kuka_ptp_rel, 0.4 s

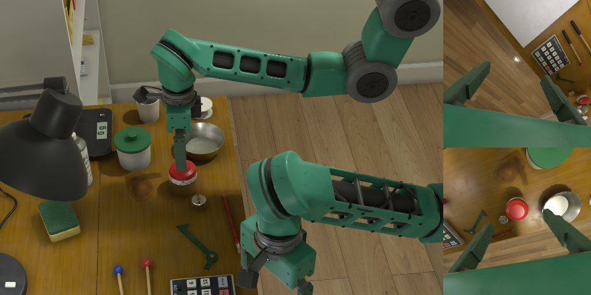R joints 39 -17 21 99 134 129 134, 297 -473 124, 1 0 -100, -63 -78 0, 101. L joints -27 31 -8 95 108 161 135, 476 -4 253, 0 0 -100, 0 -100 0, 104. Torso joints 466. Base. Camera 969 463 1205, -47 -56 -69, -76 65 -1

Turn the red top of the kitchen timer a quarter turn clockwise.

R: PTP_REL {A1 -0.04, A2 -0.32, A3 1.11, A4 0.66, A5 -1.67, A6 2.51, A7 -1.63}
R: GRIP(103.8)
L: PTP_REL {A1 -0.01, A2 0.03, A3 -0.01, A4 -0.02, A5 0.05, A6 -0.05, A7 0.05}
